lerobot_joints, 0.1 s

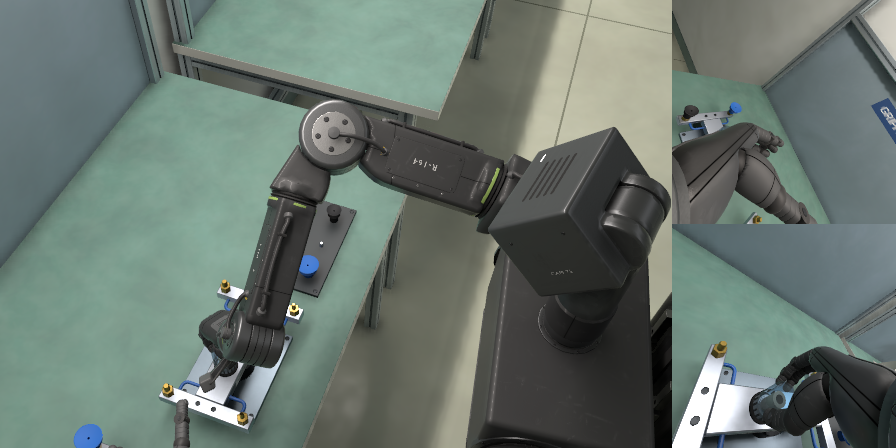R joints 105 7 -125 100 70 -80 135, 512 -31 926, 1 0 -100, 79 -61 0, 29, tips 15 18 105, 20 59 105, 6 60 105, -9 36 47, -18 35 43. L joints 19 55 -15 142 27 -63 149, 502 180 1135, 63 -77 -6, -69 -60 41, 81, tips 13 10 103, 18 -89 104, 3 -89 105, -11 -90 102, -24 -88 86. Torso joints 739. Base. Camera 219 430 1942, 14 -59 -79, -97 -24 1
{"right_j1.pos": 104.8, "right_j2.pos": 7.2, "right_j3.pos": -124.6, "right_j4.pos": 99.8, "right_j5.pos": 69.6, "right_j6.pos": -79.7, "right_j7.pos": 135.0, "right_grip.pos": 37, "right_thumb_x.pos": 14.8, "right_thumb_y.pos": 17.6, "right_thumb_z.pos": 104.7, "right_index_x.pos": 19.9, "right_index_y.pos": 59.1, "right_index_z.pos": 104.7, "right_middle_x.pos": 5.7, "right_middle_y.pos": 60.2, "right_middle_z.pos": 105.4, "right_ring_x.pos": -8.6, "right_ring_y.pos": 36.2, "right_ring_z.pos": 47.1, "right_little_x.pos": -18.4, "right_little_y.pos": 35.4, "right_little_z.pos": 42.8, "left_j1.pos": 19.4, "left_j2.pos": 55.0, "left_j3.pos": -14.9, "left_j4.pos": 142.1, "left_j5.pos": 27.0, "left_j6.pos": -62.5, "left_j7.pos": 149.2, "left_grip.pos": 100, "left_thumb_x.pos": 12.7, "left_thumb_y.pos": 10.3, "left_thumb_z.pos": 103.3, "left_index_x.pos": 17.7, "left_index_y.pos": -89.0, "left_index_z.pos": 104.3, "left_middle_x.pos": 3.4, "left_middle_y.pos": -89.5, "left_middle_z.pos": 105.3, "left_ring_x.pos": -10.6, "left_ring_y.pos": -90.1, "left_ring_z.pos": 102.1, "left_little_x.pos": -23.6, "left_little_y.pos": -87.9, "left_little_z.pos": 85.7, "t1.pos": 739.0, "forward.pos": 0.0, "left.pos": 0.0, "turn_left.pos": 0.0}

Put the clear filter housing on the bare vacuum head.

{"right_j1.pos": 105.0, "right_j2.pos": 7.2, "right_j3.pos": -124.5, "right_j4.pos": 100.0, "right_j5.pos": 69.7, "right_j6.pos": -79.9, "right_j7.pos": 135.0, "right_grip.pos": 38, "right_thumb_x.pos": 14.5, "right_thumb_y.pos": 17.1, "right_thumb_z.pos": 104.5, "right_index_x.pos": 20.1, "right_index_y.pos": 59.6, "right_index_z.pos": 104.6, "right_middle_x.pos": 5.8, "right_middle_y.pos": 60.9, "right_middle_z.pos": 105.3, "right_ring_x.pos": -8.8, "right_ring_y.pos": 36.0, "right_ring_z.pos": 47.0, "right_little_x.pos": -18.1, "right_little_y.pos": 35.4, "right_little_z.pos": 42.7, "left_j1.pos": 19.3, "left_j2.pos": 55.0, "left_j3.pos": -14.9, "left_j4.pos": 142.1, "left_j5.pos": 27.0, "left_j6.pos": -62.4, "left_j7.pos": 149.2, "left_grip.pos": 100, "left_thumb_x.pos": 12.6, "left_thumb_y.pos": 10.3, "left_thumb_z.pos": 103.3, "left_index_x.pos": 17.8, "left_index_y.pos": -89.0, "left_index_z.pos": 104.3, "left_middle_x.pos": 3.4, "left_middle_y.pos": -89.5, "left_middle_z.pos": 105.3, "left_ring_x.pos": -10.6, "left_ring_y.pos": -90.1, "left_ring_z.pos": 102.1, "left_little_x.pos": -23.6, "left_little_y.pos": -87.9, "left_little_z.pos": 85.7, "t1.pos": 739.2, "forward.pos": -0.1, "left.pos": -0.1, "turn_left.pos": 0.0}
